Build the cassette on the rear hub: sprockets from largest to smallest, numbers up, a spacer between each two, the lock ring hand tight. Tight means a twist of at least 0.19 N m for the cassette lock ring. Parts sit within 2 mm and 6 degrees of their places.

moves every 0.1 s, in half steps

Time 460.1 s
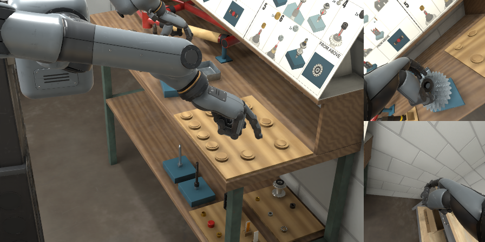C534 R523681510509600498599491489000t535577595i530610621m506540565r487538560e420603477 L494729712500600498409500457054t517488624i527418625m506418624r487460567e404623712

L501498498500432500500
L501500498502432501500e527520508
L503500499502432501500
L504498500502432501500
L500500500502432501500
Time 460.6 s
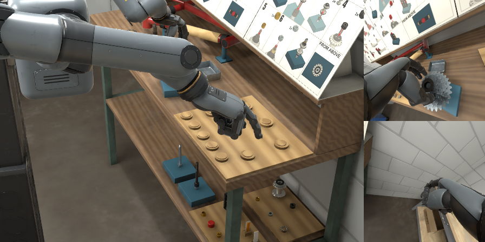C534 R523681510509600498599491489000t535577595i530610621m506540565r487538560e419603477 L494729712501600499454499411054t517488624i527418625m506418624r487460567e411629714

L503498499502432501500t500499500i500501500
L503500499500440500500t500497500m500501500
L503502499500454500500t500493500i500503500m500503500r500500498
L503504499502466501500t499496500i500505500m500505500r500501500
L502504501502476501500t500497500i500502500m500502500r500500499
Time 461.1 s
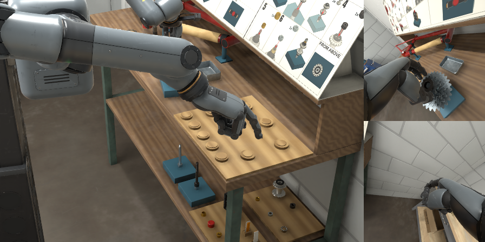C534 R523681510509600498599491489000t535577595i530610621m506540565r487538560e419603477 L494729712501600500503500400046t517484624i527421625m506421624r487460566e421636715

L502504501500486500500t499500500i500502500m500502500r500500501
Lt500498500
L500500500t500494499i500504499m500503499r500500498
Lt500501500i500501500m500501500r500500501
Lt500496500i500505500m500504500r500500501
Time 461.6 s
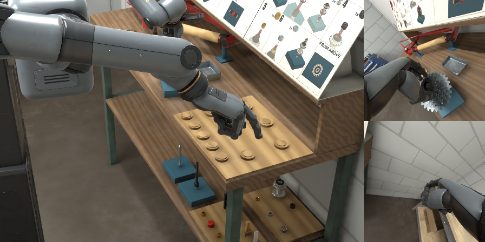C534 R523681510509600498599491489000t535577595i530610621m506540565r487538560e420603477 L495729712502600500509500400040t517481623i526424624m506424624r487460565e422637715

Lt500501501m500504501
Lt500501500i500504500m500504500
Li500504500m500505500
Li500504500m500505500
Li500499500m500505500
